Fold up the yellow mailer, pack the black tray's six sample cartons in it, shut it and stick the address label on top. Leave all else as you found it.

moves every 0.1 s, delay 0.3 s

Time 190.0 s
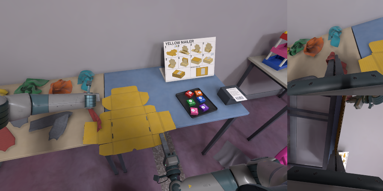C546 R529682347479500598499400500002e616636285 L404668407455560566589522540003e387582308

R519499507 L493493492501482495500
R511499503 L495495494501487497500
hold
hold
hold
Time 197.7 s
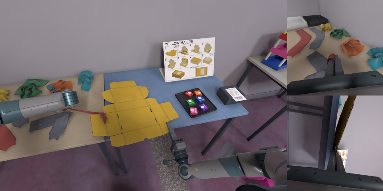C546 R537681365476495597502400495002e618631293 L367657383428557540536481592004e368583295

hold
hold
hold
hold
hold
hold
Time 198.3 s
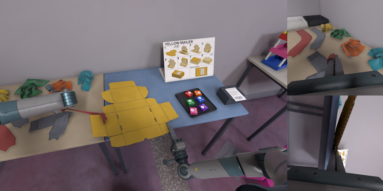C546 R536681365477495597502400495002e617631293 L366657383428557540535481592004e367582295

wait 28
L464496501
hold
hold
hold
hold
hold
hold
hold
hold
hold
hold
hold
hold
hold
hold
hold
hold
hold
hold
hold
hold
hold
L474496501499503504500
L485497501498504505500
L502499501496505506500e504495506
L519501502494506506500
L534502502493507506500
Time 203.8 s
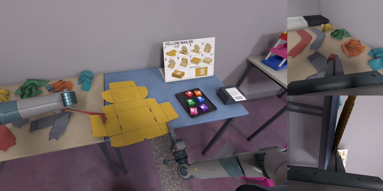C546 R536681365477495597502400495002e617631293 L367657382428557540536481592004e368583295

R513515500 L545504502493508505500
R510510500 L549505509494509505500
R508505499 L550507518495512505500
R506498498 L548508529497514504500
R505492495 L545509535499517504500
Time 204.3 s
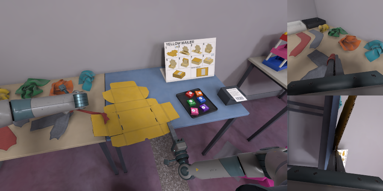C546 R539681365477495597501400495002e620631293 L383658383428556541544491589003e379584303

R505490486499502500500 L542508531500519505500
R502491475499502500500e503500493 L540509522499520506500
R503496465499504500500e502504488 L539511510498521507500
R505501460499504500500e500508484 L538512502497521508500
R507506461500505500500e498511481 L538513496497521509500e511502506
